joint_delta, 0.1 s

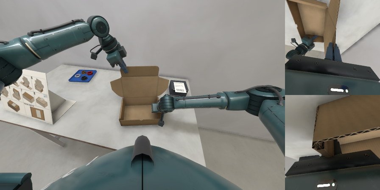R joints 76 34 -105 108 41 -68 87, 477 -104 22, 47 2 -88, -4 100 1, 9. L joints 98 32 -86 83 100 -77 -37, 553 87 270, 18 -33 -93, 98 5 17, 2. Torso joints 398. Base. Head 0 45. Camera 108 0 528, 71 0 -70, 0 -100 0

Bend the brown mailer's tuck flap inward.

R483498489490460512517497 L505556460649336615590498 B500500500
